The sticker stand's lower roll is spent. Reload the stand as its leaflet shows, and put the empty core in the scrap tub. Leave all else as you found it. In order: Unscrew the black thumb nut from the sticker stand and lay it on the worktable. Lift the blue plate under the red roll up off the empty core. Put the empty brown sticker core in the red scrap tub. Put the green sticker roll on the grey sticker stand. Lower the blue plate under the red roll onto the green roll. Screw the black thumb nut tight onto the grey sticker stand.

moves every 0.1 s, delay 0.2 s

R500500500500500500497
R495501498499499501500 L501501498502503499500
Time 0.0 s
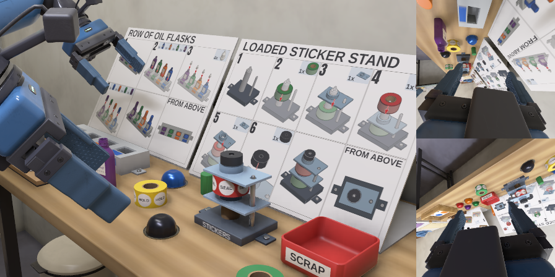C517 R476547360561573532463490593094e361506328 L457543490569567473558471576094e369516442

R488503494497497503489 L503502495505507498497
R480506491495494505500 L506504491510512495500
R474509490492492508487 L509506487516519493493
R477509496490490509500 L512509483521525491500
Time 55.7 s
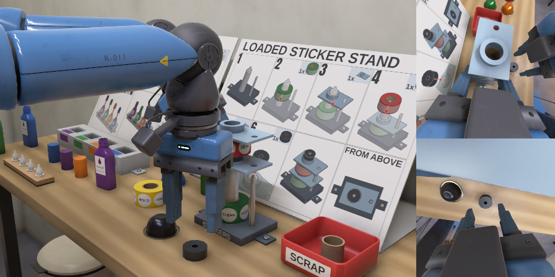C517 R495578398500600500590500457052e429510354 L506565427546575451427500431057e401508442

L499505500
L500504500
L500504500
L500504500
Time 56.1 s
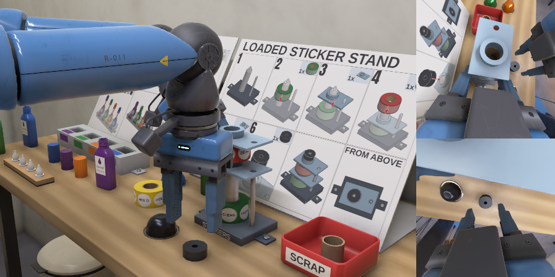C517 R495578398500600500590500457052e429510354 L506567427546575451427500431057e401508443

L500504500
hold
hold
hold
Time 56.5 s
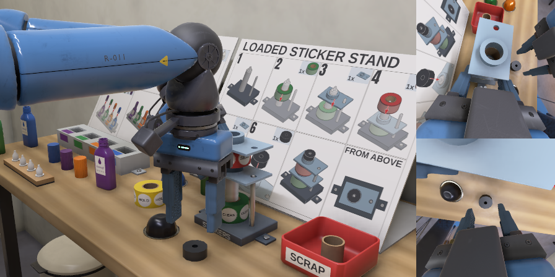C517 R495578398500600500590500457052e429510354 L506569427546575451427500431057e402508443

hold
R500506500500500500503 L500507499
R501514501500500500496 L500516499
R501519501 L500521500
R501520501 L500522500
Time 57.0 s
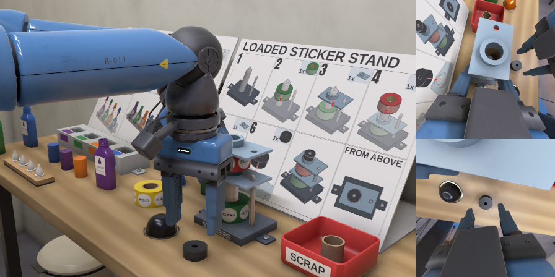C517 R495580398500600500590500457052e430510354 L506572427546574451427500431057e402508443

R500518500500499500507 L500518500
R500514500 L500512500
R500507500 L500505500
hold
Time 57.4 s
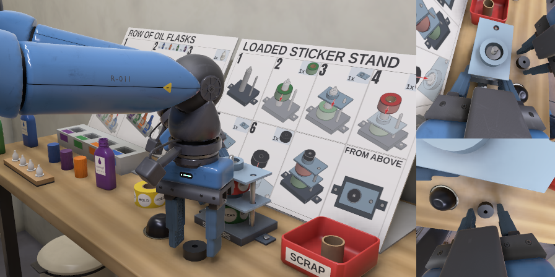C517 R496588399499600500591501458048e432509355 L506580427545574451427500432057e406506443

hold
R500500499500500500480 L500501499500500500517
hold
R500500500
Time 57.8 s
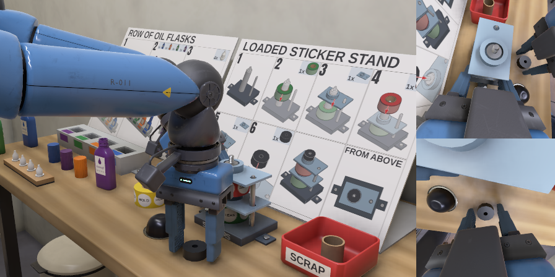C517 R496589399500600500591500458048e432509356 L506581427546574451427500431057e407506443

hold
hold
hold
hold
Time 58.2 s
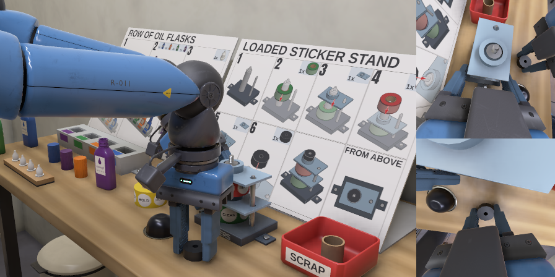C517 R496589399500600500591500458034e432509355 L506581427546574451427500431074e407506443

R500500500500500500492
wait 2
R500492500 L495497505
R500484501500498500500 L490493511
R500480502500490500500 L486489515
R500478504500480500500 L483486518
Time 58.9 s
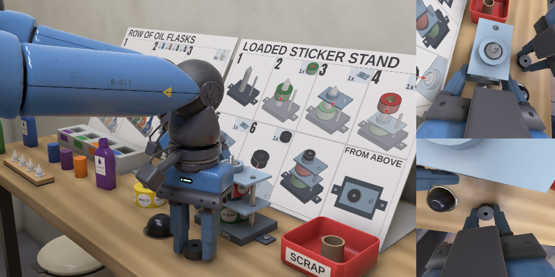C517 R496588399500600500591500458034e432509355 L505581428546574451427500431074e405506444

R500479507500468500500 L479484521
R501480509500459500500 L477482523
R502481510500455500500 L477480519500497500500
R502482510500453500500 L477479512500493500500
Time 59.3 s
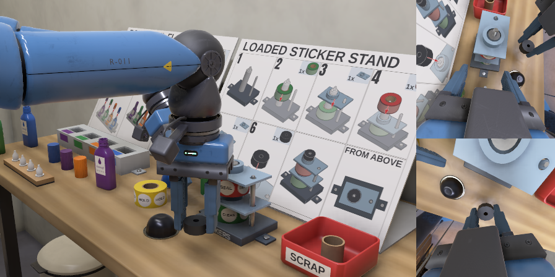C517 R496579401500600500599500487034e431509355 L498575436546574451427500431074e396510445

R502482510500453500500 L476477504500489500500
R502481510500453499500 L475475498500486500500
R503481512500452499500 L475475494500485500500
R505482514500452500500 L478477494500486500500
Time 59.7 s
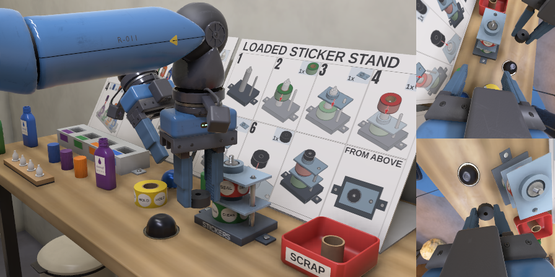C517 R497572405500600500589500546034e433508358 L489567442549574455433500426074e382514442

R509482517500453500500 L483483496499489500500
R513482520500453500500 L489489497499492500500
R517484523500457500500 L495494498
R520487524500463500500 L499499499500499500500
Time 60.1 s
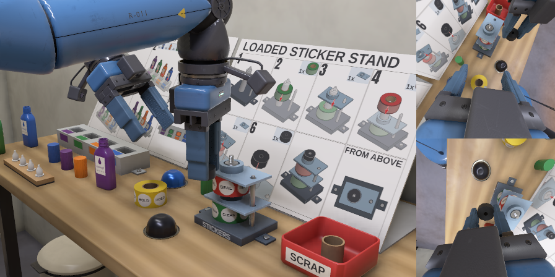C517 R499564410500600500535500594034e436505362 L478556440558575467450500413074e367516437

R518491521500472500500 L501500500
R513495515500480500500
R507502508501488500500
R502507503501495499500
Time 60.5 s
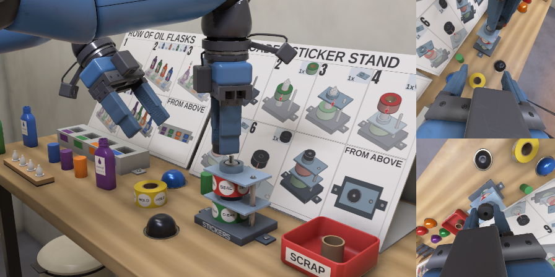C517 R507557421500600500471500596034e445497371 L476554439559574470455500411074e364516436

R500506500
hold
hold
hold
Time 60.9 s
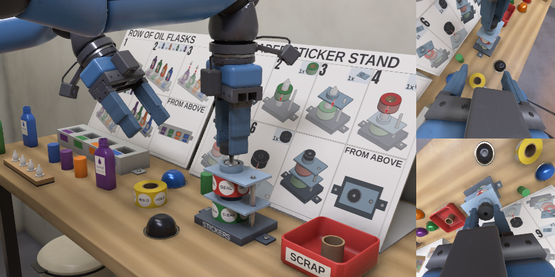C517 R509559423500600500460500592034e447495372 L476554439559574469455500411074e364516436

R500501500
R500502500
R501503500
R500503500
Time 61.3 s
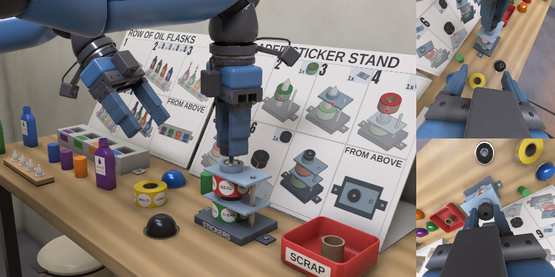C517 R509559423500600500461500592034e447495372 L476554439559574469455500411074e364516436

R500503500
R500504500
R500504500
R500503500
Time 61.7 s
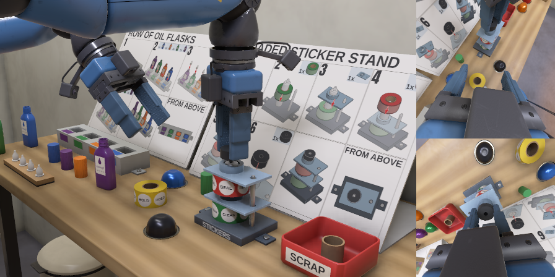C517 R509561423500600500461500592034e448495373 L476554439559574469455500411074e364516436

R500502500
hold
hold
R500502500500524500504
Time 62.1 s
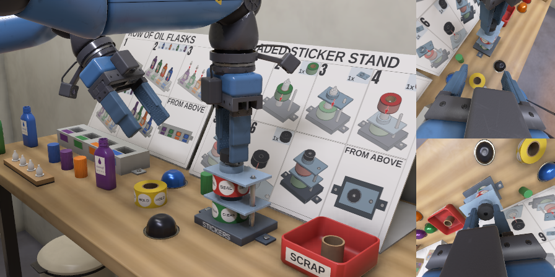C517 R509562423500600500461500592034e448494373 L476554439559574469455500411074e364516436

R500503500500549500500
R500503500501558500500
R500503500501559500500
R500503500500559500500
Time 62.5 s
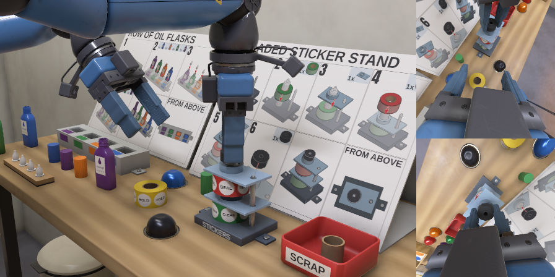C517 R509562423500600500506500600034e448494373 L476554439559574469455500411074e364516436

R500503501500558500500
R500503501501558500500
R500502501501559500500
R500502501501559500500
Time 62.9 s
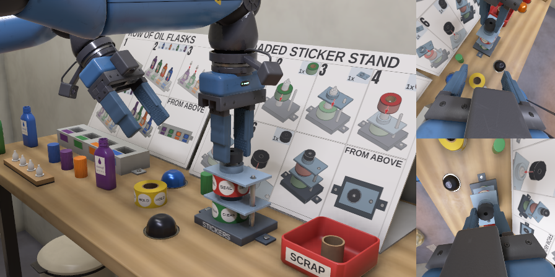C517 R509562423501600500581500558034e448494373 L476554439559574469455500411074e364516436

R501502501501559500500
R501502501501559500500
R501503501501558500500
R501503501501558500500
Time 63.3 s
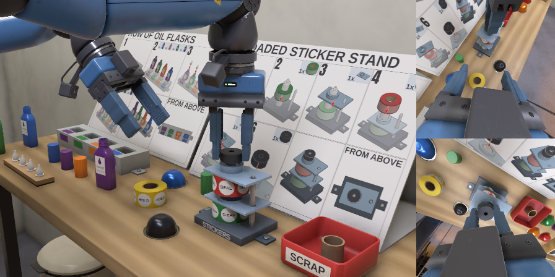C517 R509562423500600500596500474034e448495373 L476554439559574469455500411074e364516436

R501503501501559500500
R502503501501559500500
R502503501501559500500
R502503501501559500500
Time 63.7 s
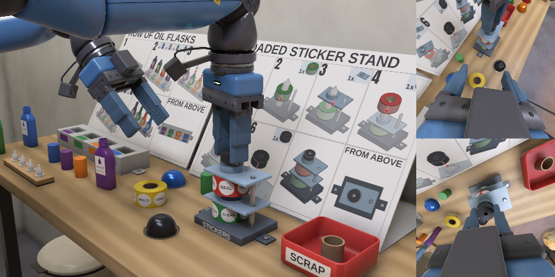C517 R509562423500600500541500409034e448495373 L476554439560574469455500411074e364516436

R502503501501558500500
R502503500501559500500
R502503500501559500500
R502503500501559500500
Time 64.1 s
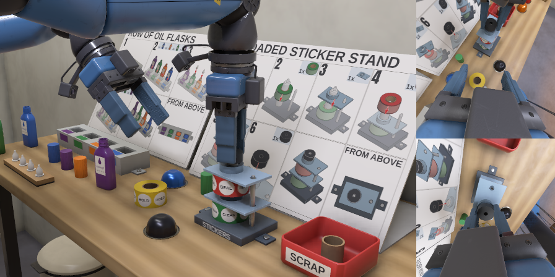C517 R509562423500600500455500411034e448494373 L476554439560574469455500411074e364516436

R502503500501559500500
R501503500500558500500
R501503500500558499500
R501502499500559499500
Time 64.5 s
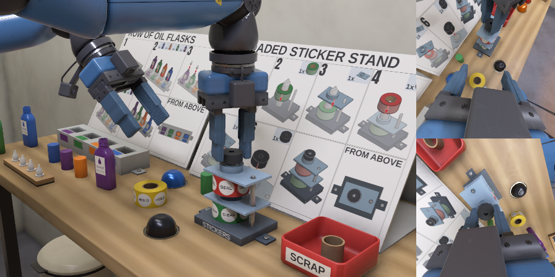C517 R509562423500600500402500478034e448494373 L476554439559574469455500411074e364516436

R501502499500555500515
R501502499500534500509
R501502500500512500500
hold
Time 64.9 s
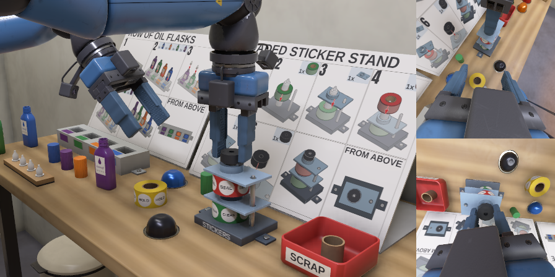C517 R509562423500600500414500550034e448494373 L476554439559574469455500411074e364516436

R500502500500501500500
hold
hold
hold
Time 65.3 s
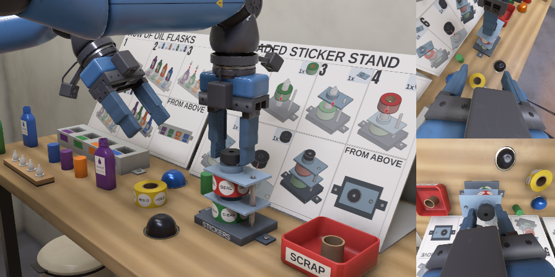C517 R509563423500600500420500560043e448494373 L476554439559574469455500411074e364516436

hold
R500500499
hold
R500500499
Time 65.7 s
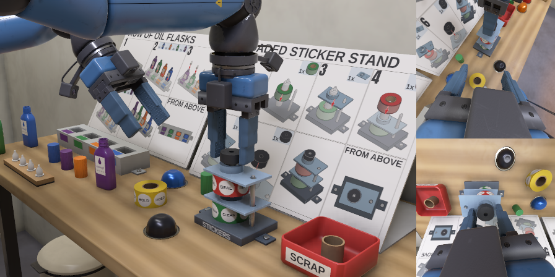C517 R509563423500600500420500560043e448494373 L476554439559574469455500411074e364516436

hold
hold
R499500500500475499500
R499500500500451499500
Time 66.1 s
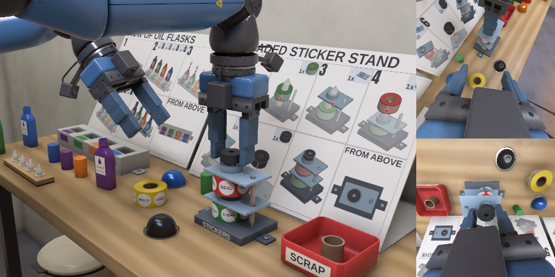C517 R509563423500600500420500560043e448494373 L476554439559574469455500411074e364516436

R500500500500443500500
R500499500500442500500
R500499500500442500500
R500500500499442500500
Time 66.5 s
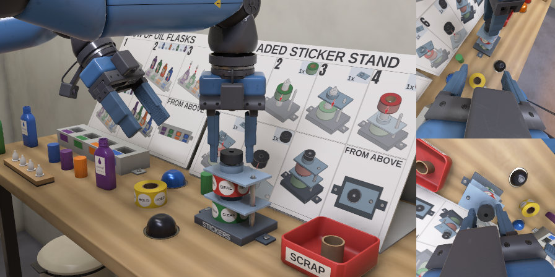C517 R509563423500600501400500494043e448495373 L476554439559574469455500411074e364516436

R500500500500442500500
R500500500500442500500
R500499500500442500500
R499499500500442500500
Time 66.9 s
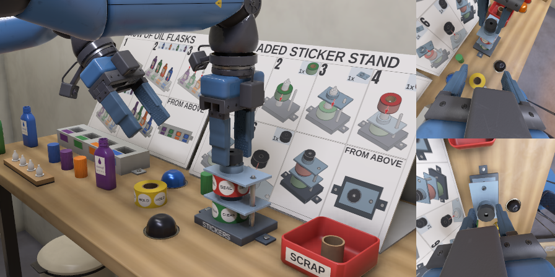C517 R509563423500600501442500419043e448495373 L476554439559574469455500411074e364516436

R499500499500442500500
R500500499500442499500
R500499500500442499500
R500500500499442500500
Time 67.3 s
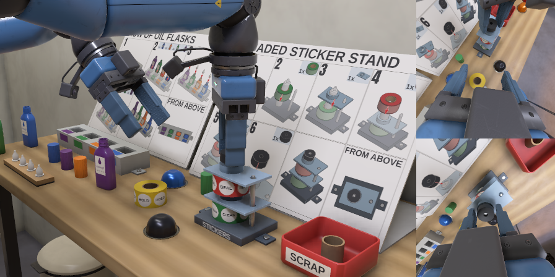C517 R509563423500600500526500403043e448495372 L476554439559574469455500411074e364516436

R500500500499442500500
R500499500500442500500
R499499500500442500500
R500500500500443500500
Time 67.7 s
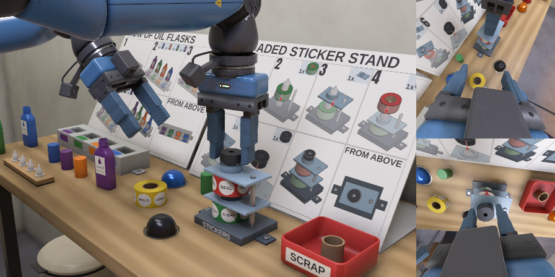C517 R509563423500600500586500449043e448495373 L476554439559574469455500411074e364516436

R500500500500443500500
R500499500500442499500
R500499500500442499500
R500500500500442500500
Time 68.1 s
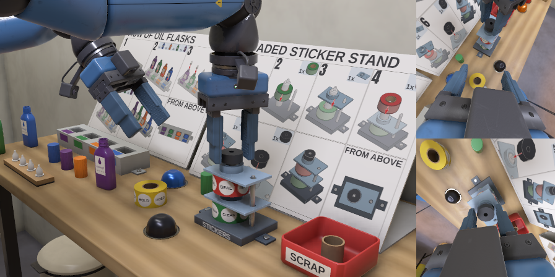C517 R509562423500600500590500544043e448495373 L476554439559574469455500411074e364516436

R500500500500442500500
R500500500500442500500
R500500500500442500500
R500499500500446499487
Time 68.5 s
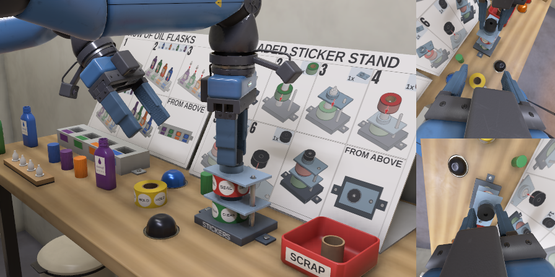C517 R509562423500600500522499597043e448495373 L476554439559574469455500411074e364516436

R499499500500466499500
hold
hold
hold
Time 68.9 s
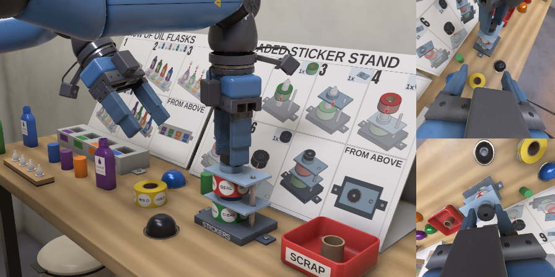C517 R509562423501600500460500592043e447495372 L476554439559574469455500411074e364516436

hold
R500500500500504500500
R500500500500524500494
R500500500500546500500
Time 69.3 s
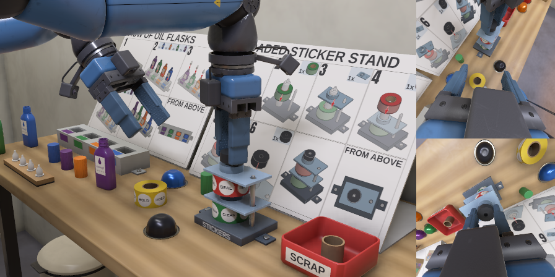C517 R509562423501600500460500592034e447495372 L476554439559574469455500411074e364516436

R500500500500556501500
R500500500500558501500
R500500500501558500500
R500500500501558500500
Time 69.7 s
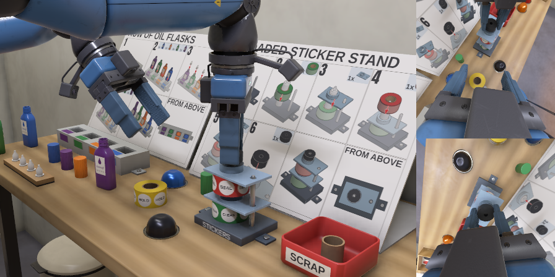C517 R509562423500600500528500596034e448495373 L476554439559574469455500411074e364516436

R500500500500558500500
R500500499500558500500
R500500500501558500500
R500500500501558500500
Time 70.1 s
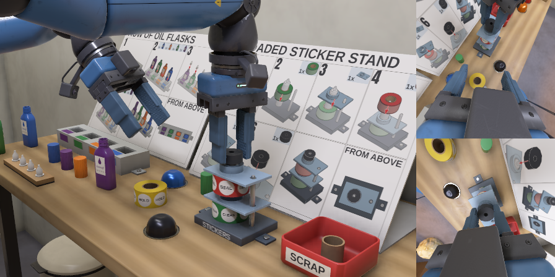C517 R509562423500600500592500539034e448495373 L476554439559574469455500411074e364516436

R500500500500558500500
R500500499500558500500
R500500499501558500500
R500500499500558500500
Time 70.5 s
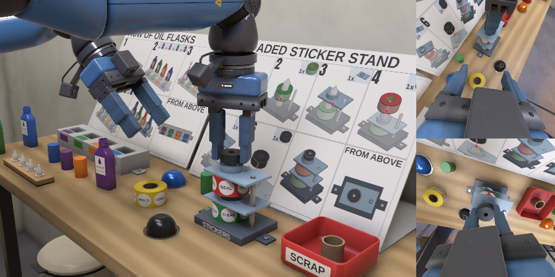C517 R509562423500600500593500463034e448494373 L476554439559574469455500411074e364516436

R500500500500558500500
R500500500500558500500
R500500500500558500500
R500500500501558500500
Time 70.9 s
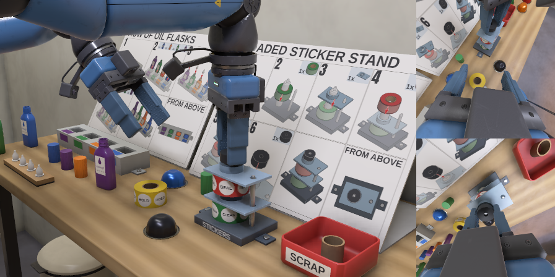C517 R509563423500600500520500402034e448495373 L476554439559574469455500411074e364516436

R500500499501558500500
R500500499500558500500
R500500500500559500500
R500500500501558500500
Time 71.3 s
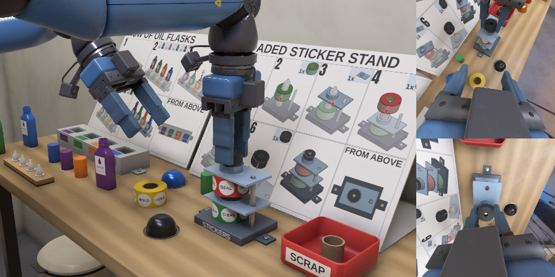C517 R509563423500600500437500423034e448495373 L476554439559574469455500411074e364516436

R500500500501558500500
R500500499500558500500
R500500500500558500500
R500500500500554500515
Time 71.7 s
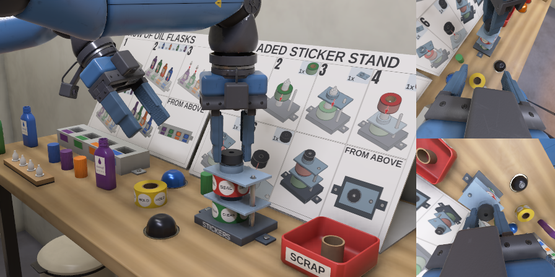C517 R509563423500600500400500501034e448495373 L476554439559574469455500411074e364516436

R500500500500534500509
hold
hold
hold
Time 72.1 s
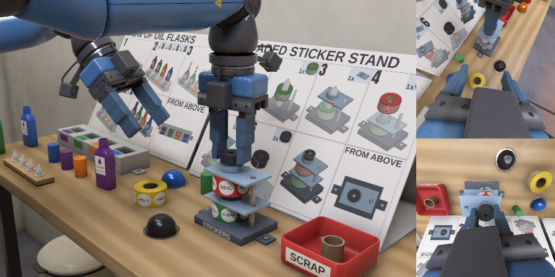C517 R509563423500600500420500560034e448494373 L476554439559574469455500411074e364516436

hold
hold
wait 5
R500499500500476500500
R500499500500451500500
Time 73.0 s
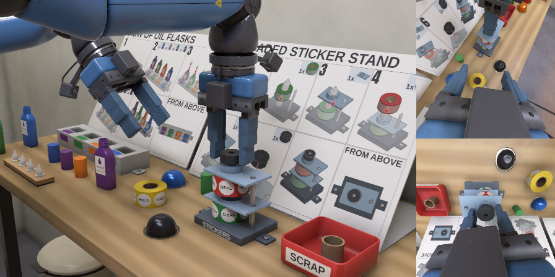C517 R509563423500600500420500559043e448494373 L476554439559574469455500411074e364516436

R500500500500443500500
R500500500500442500500
R500499500500442500500
R499499500500442500500
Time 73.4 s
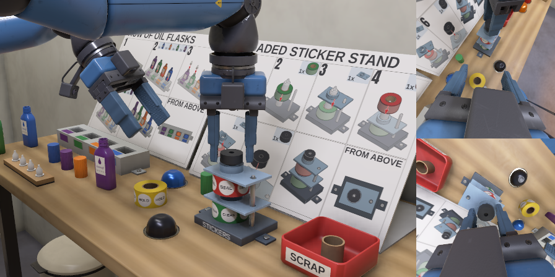C517 R509563423500600500400500505043e448494373 L476554439559574469455500411074e364516436

R499500500500442500500
R500500500500442500500
R500499500500442500500
R500499500500442500500
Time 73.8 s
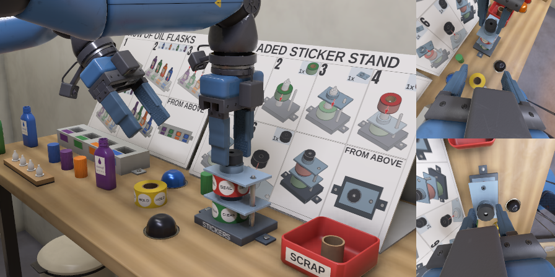C517 R509563423500600500442500419043e448495373 L476554439559574469455500411074e364516436

R500500500500443500500
R500500500500442500500
R500500500500442500500
R500500500500442500500
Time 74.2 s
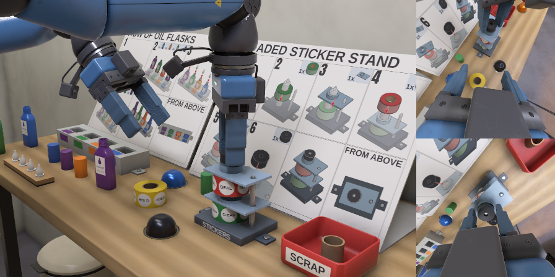C517 R509563423500600500526500403043e448495373 L476554439559574469455500411074e364516436

R500499500500442500500
R500499500500442499500
R500499500500442499500
R499500500500442500500
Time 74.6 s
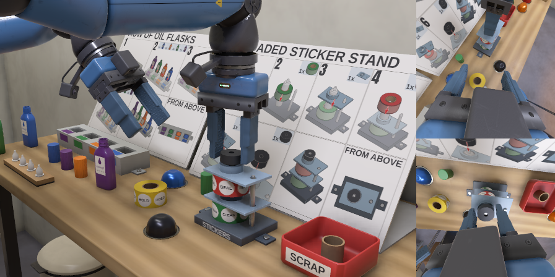C517 R509562423500600500591500459043e448494373 L476554439559574469455500411074e364516436

R500500500500442500500
R500500500500443500500
R500499500499443499500
R499499499500442499500
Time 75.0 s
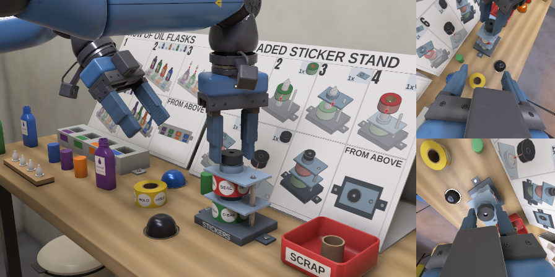C517 R509562423500600501589500545043e448495373 L476554439559574469455500411074e364516436

R499500500500442500500
R500500500500442500500
R500499500500442500500
R500500500500446500487
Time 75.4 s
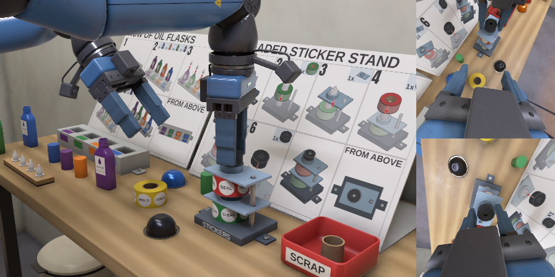C517 R509562423500600500522500597043e448495373 L476554439559574469455500411074e364516436

R500500500500467499500
R500500500500488499500
R499500500500498500500
hold
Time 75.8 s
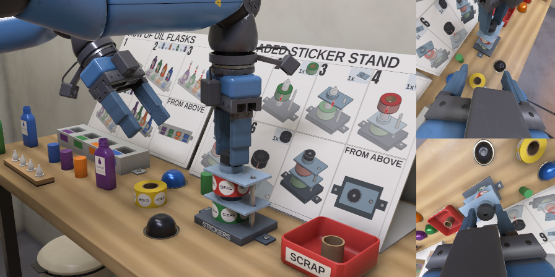C517 R509562423501600500461500592038e448495373 L476554439559574469455500411074e364516436

hold
R500499500500504500494
R500499500500525500500
R499499500500547500500
R499500500501556500500
